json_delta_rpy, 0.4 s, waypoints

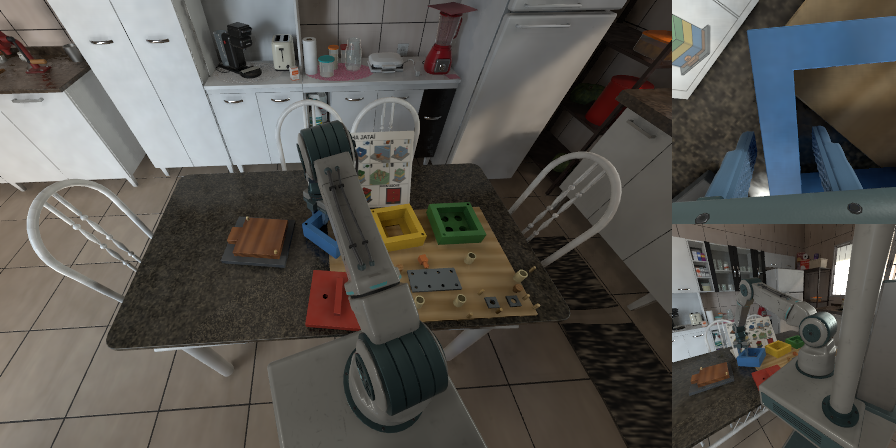R 658 -37 55, 0 0 -100, -86 -51 0, 44. Base. Camera -4 125 839, 60 -21 -77, -33 -95 0

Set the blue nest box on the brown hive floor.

{"arm": {"position": {"x": 0.1, "y": 0.0, "z": 0.0}, "rotation": {"roll": 0.1, "pitch": 0.3, "yaw": -0.3}, "grip": 0.06}}
